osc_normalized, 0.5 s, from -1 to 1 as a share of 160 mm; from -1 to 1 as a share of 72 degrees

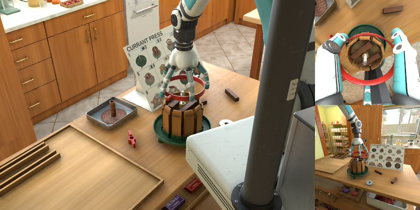R 559 14 219, 0 -1 -100, -88 -47 0, 147, tips 0 -82 147, 89 -29 145, 48 65 147, -48 66 147, -89 -29 145. Base. Camera -372 504 847, 77 -32 -56, -40 -92 -3

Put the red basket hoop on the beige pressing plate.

[-0.037, 0.030, -0.180, 0.002, -0.002, 0.007, -0.67, 0.000, 0.000, 0.000, 0.000, 0.000, 0.000, 0.000, 0.000, 0.000, 0.000, 0.000, 0.000, 0.000, 0.000, 0.000, 0.000, 0.000, 0.000]
